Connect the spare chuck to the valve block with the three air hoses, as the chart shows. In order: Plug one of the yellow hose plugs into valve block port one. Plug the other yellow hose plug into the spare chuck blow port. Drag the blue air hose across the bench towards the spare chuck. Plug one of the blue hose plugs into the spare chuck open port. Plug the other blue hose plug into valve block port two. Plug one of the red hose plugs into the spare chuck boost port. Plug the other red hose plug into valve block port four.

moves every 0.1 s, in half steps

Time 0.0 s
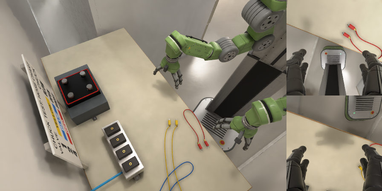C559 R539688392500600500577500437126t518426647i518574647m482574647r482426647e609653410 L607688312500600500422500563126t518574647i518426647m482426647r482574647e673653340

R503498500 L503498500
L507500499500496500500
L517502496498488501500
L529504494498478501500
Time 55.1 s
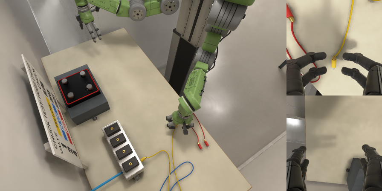C559 R426676468500600500564500423126t518426647i518574647m482574647r482426647e498640473 L552714334500600500400500501033t518524630i518476630m482476631r482524631e584661402

L498508501500510500500
L498510501500510500500
L498510501500506500500
L500510503500504500500
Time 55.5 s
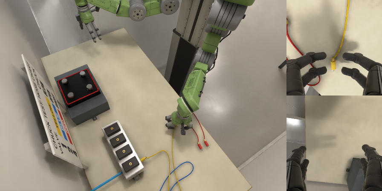C559 R426676468500600500564500423126t518426647i518574647m482574647r482426647e498640473 L552716334500600501400500507033t518524630i518476630m482476631r482524631e584662402

L501510502
L501508502
L501508502
L503508500
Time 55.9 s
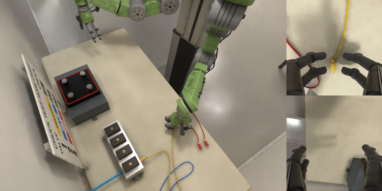C559 R426676468500600500564500423126t518426647i518574647m482574647r482426647e498640473 L552718334500600501400500507033t518524630i518476630m482476631r482524631e584663402

L503510500
L503510500
L503508500
L503508500
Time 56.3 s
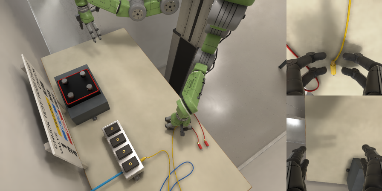C559 R426676468500600500564500423126t518426647i518574647m482574647r482426647e498640473 L552720334500600501400500507033t518524630i518476630m482476631r482524631e584663403

L501510502
L501510502
L501510502
L501508502
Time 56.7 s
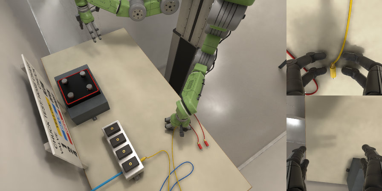C559 R426676468500600500564500423126t518426647i518574647m482574647r482426647e498640473 L552723334500600501400500507033t518524630i518476630m482476631r482524631e584664403

L500506500
hold
L501500502
hold
L503500500
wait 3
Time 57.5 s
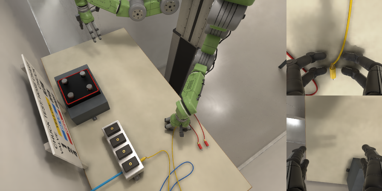C559 R426676468500600500564500423126t518426647i518574647m482574647r482426647e498640473 L552723334500600500400500507032t518524630i518476630m482476631r482524630e584664403

hold
Lt500495500i500505500m500505500r500495500
hold
Lm500505500
L501502502t500497500i500505500m500505500r500495500
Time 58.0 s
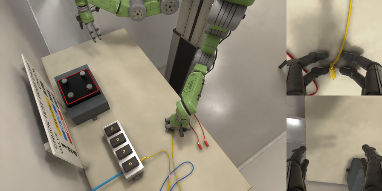C559 R426676468500600500564500423126t518426647i518574647m482574647r482426647e498640473 L552723334500600500400500507023t518520630i518481630m482481630r482520630e584664403

Li500505500m500505500r500495500
Lm500505500
Lt500497500i500505500m500505500r500496500
Lt500497500i500505500m500505500r500496500
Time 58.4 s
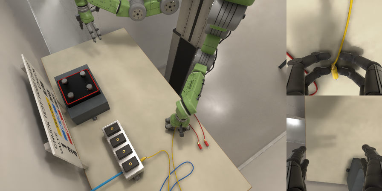C559 R426676468500600500564500423126t518426647i518574647m482574647r482426647e498640473 L552723334500600500400500507015t518517630i518486630m482486630r482515630e584664403

Lt500496500m500502500r500496500
Lt500496500i500504500m500499500r500501500
Lt500496500i500505500r500501500
Lt500496500
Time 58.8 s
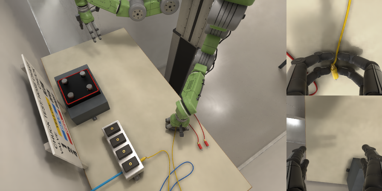C559 R426676468500600500564500423126t518426647i518574647m482574647r482426647e498641473 L552723334500600500400500507006t518513630i518491630m482486630r482515630e584664403

Lt500496500i500505500
Lt500496500i500505500
Lt500496500
Lt500496500i500505500
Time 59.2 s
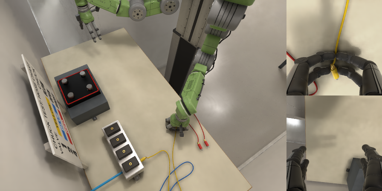C559 R426676468500600500564500423126t518426647i518574647m482574647r482426647e498640473 L552723334500600500400500507000t518510631i518494631m482485631r482515630e584664403

Lt500496500i500505500
Lt500500499i500502499m500501500r500499500
Lt500497498i500505497m500505498r500495498
Lt500496497i500507495m500507497r500494497
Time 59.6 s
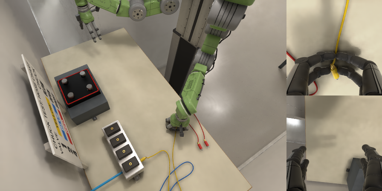C559 R426676468500600500564500423126t518426647i518574647m482574647r482426647e498641473 L552723334500600500400500507000t518510631i518495631m482486630r482514630e584664403

Li500506496
Lt500496498r500495498
L503498500i500506497m500505498
L503490500
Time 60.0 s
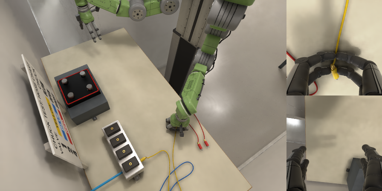C559 R426676468500600500564500423126t518426647i518574647m482574647r482426647e498641473 L552722334500600500400500507000t518510631i518495631m482487630r482514630e584664403

L501484502
L500480500
L503480500
L504480502
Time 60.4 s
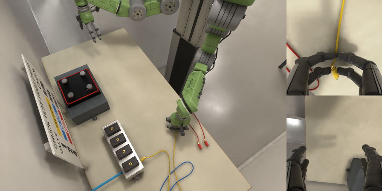C559 R426676468500600500564500423126t518426647i518574647m482574647r482426647e498640473 L552719334500600500400500507000t518510631i518495631m482487630r482513630e584663403

L503480500
L503480500
L501486502
hold
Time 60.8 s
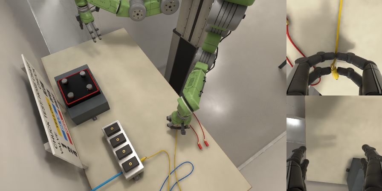C559 R426676468500600500564500423126t518426647i518574647m482574647r482426647e498640473 L552715334500600500400500507000t518510631i518495631m482487630r482513630e584662403

hold
L501500502
L493494511498494501500t500494496i500509494m500508496r500492496
L484488524498486501500t500493496i500511493m500510495r500490495
L472482537498478501500e510512512
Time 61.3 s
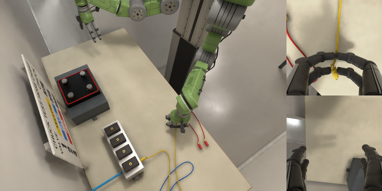C559 R426676468500600500564500423126t518426647i518574647m482574647r482426647e498640473 L550714336500600500400500502000t519509631i518495631m482487630r482513630e585662404

Re500500500 L464480547501472502500t500493496e511522509
L459478551501470502500
Re500496500 L459480551501470502500i500511493e510514502
L459486548501470502500
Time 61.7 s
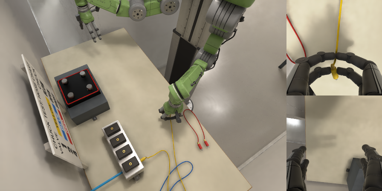C559 R426676468500600500564500423126t518426647i518574647m482574647r482426647e498640473 L541710347500600499402499481000t519509631i518495631m482487630r482513630e588666406

L457486545501468502500m500510495
L455490543503470500500
L456494540503470500500
L456496540501470502500
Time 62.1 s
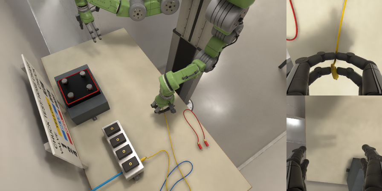C559 R426676468500600500564500423126t518426647i518574647m482574647r482426647e498640473 L531708356500600499409500459000t519509631i518495631m482487630r482513630e588667403

L457494539501470502500
L458494541501468502500
L457494542501468502500e487496488
L457494542500470500500
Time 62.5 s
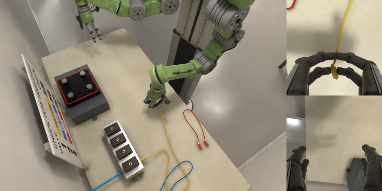C559 R426676468500600500564500423126t518426647i518574647m482574647r482426647e498640473 L521707365500600499421499438000t519509631i518495631m482487630r482513630e585668400

L457494542500470500500
L454496542501470502500
L454496542501470502500
L456498540501470502500
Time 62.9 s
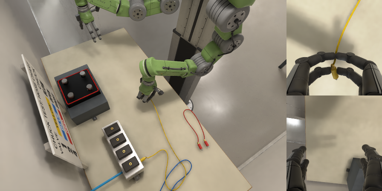C559 R426676468500600500564500423126t518426647i518574647m482574647r482426647e498640473 L511706374500600499437499422000t519509631i518495631m482487630r482513630e580668398

L454496539501470502500
L456498540501470502500
L455500543501470502500
L454500545501470502500
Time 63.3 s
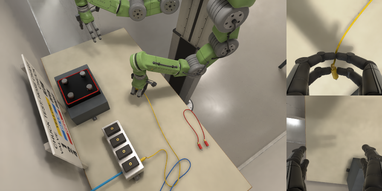C559 R426676468500600500564500423126t518426647i518574647m482574647r482426647e498640473 L500706382500600499456499410000t519509631i518495631m482487630r482513630e572670397

L454498545501470502500
L455498543501470502500
L455496543501468502500
L454496545501468502500
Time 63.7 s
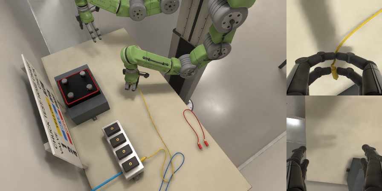C559 R426676468500600500564500423126t518426647i518574647m482574647r482426647e499640473 L490706392500600499479499402000t519509631i518495631m482487630r482513630e562670397

L453498543500470503500
L459498538500474503500
L466498531501478502500
L474498525501484502500
